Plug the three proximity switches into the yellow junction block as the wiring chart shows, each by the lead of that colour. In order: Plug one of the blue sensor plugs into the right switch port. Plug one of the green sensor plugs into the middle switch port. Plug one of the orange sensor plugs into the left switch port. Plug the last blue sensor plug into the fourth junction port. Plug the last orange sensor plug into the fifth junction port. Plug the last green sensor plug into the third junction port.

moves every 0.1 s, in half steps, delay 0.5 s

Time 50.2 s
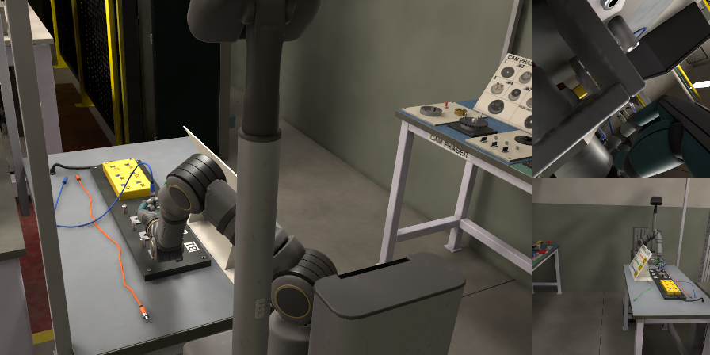C526 R439677572526490596404508527000t512535603i517546604m503544604e474615478

Rt500486502m500510501
Rt500485502i500506501
Rt500493501
R502498502495500503500t500500501
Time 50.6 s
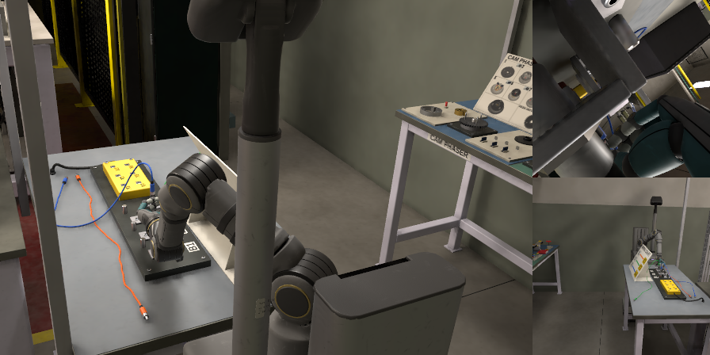C526 R439677572526490596404508527002t513533602i517548605m503546604e474615478

R503494503484500510500t500503500
R503490505475500516500
R504488507471500519500
R503490505475500516500
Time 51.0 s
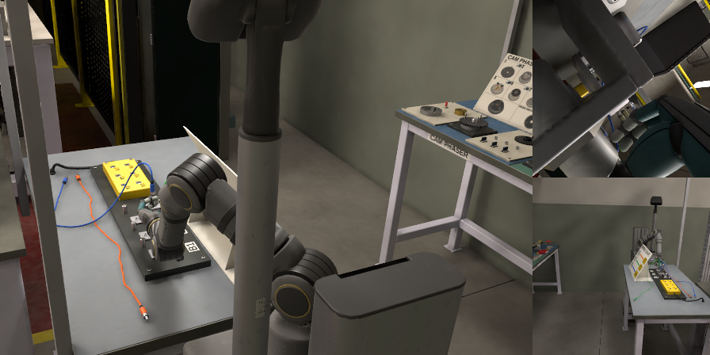C526 R440677573526490596404508527024t513520604i517556605m503556605e474615478

hold
hold
hold
R503498503
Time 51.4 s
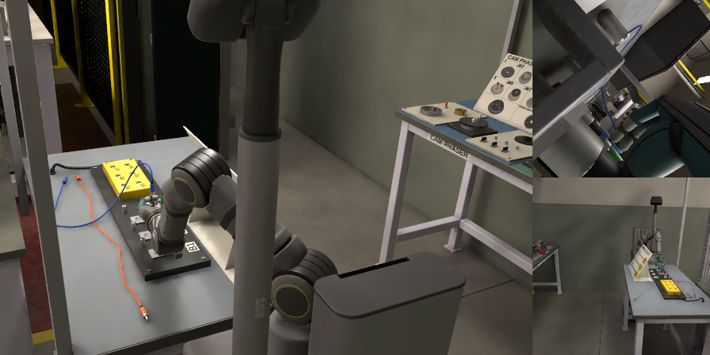C526 R440677573526501597404505526023t513521604i517556606m503556605e476612478

Rt500503500i500496500m500497500
Rt500505500i500494500m500495500
Ri500494500m500495500
Rt500504500i500494500m500495500
Rt500504500i500494500m500495500
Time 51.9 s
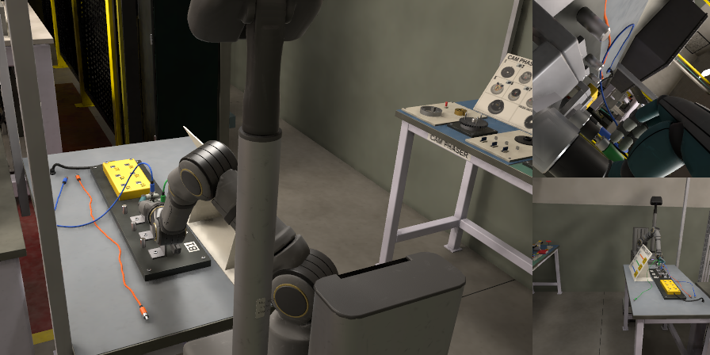C526 R440676574526511596403502526022t513522604i517556606m503556605e480609478

Rt500504500i500493500m500495500
Rt500499500i500498499m500494500
Rt500502499i500496498m500499499
Rt500507498i500494498m500499499
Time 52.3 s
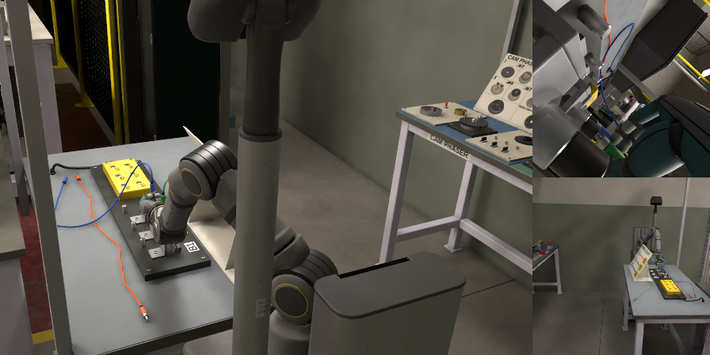C526 R440676574526511596403502526014t513525604i517552606m503553605e480609478

R500500500t501513496i500492497m500499498
R499500496
R499500494t501511497i499491497m500497499
R498502492
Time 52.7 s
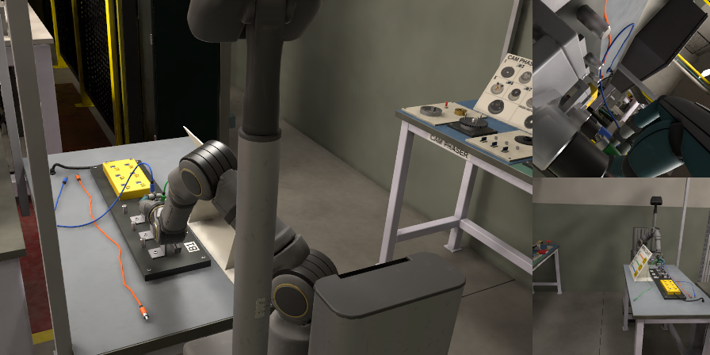C526 R440676574526511596403502526009t513526605i517548607m503548606e480609478

hold
hold
hold
hold
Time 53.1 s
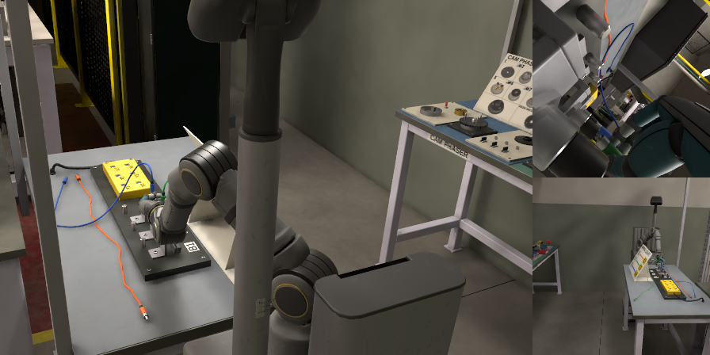C526 R440676574526511596403502526007t513528604i518547606m503548605e480609478

R500500502t502512496i500490496
R501502504t503519493i499485494m501495498
Rt503521492i499484493m501494497
Rt504522492i499484493
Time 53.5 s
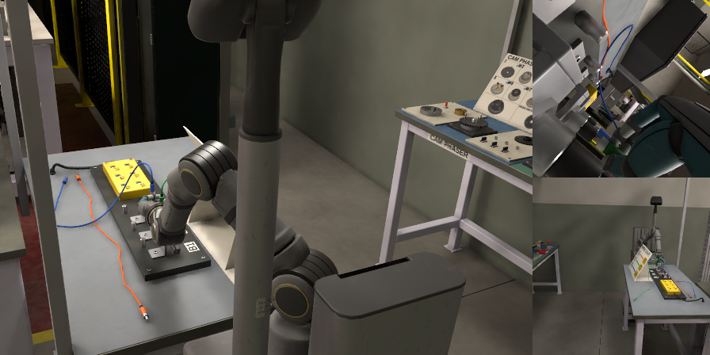C526 R440676573526511596403502526007t512528604i517547606m503547605e480609478

R500504502i501484493
R500508502
R500510502
R502512500
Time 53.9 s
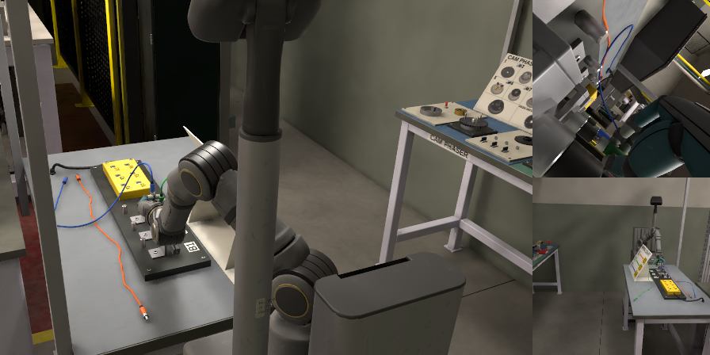C526 R440676574526511596403502526006t512528604i516547606m503547605e480609478

R502514500
R502514500
R502518502
R502520502
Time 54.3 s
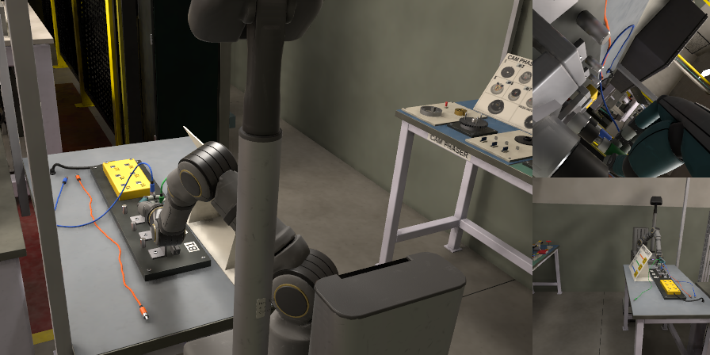C526 R440677574526511596403502526005t511529604i514546606m504547605e479609478

hold
Rt509521492i502483493
hold
hold
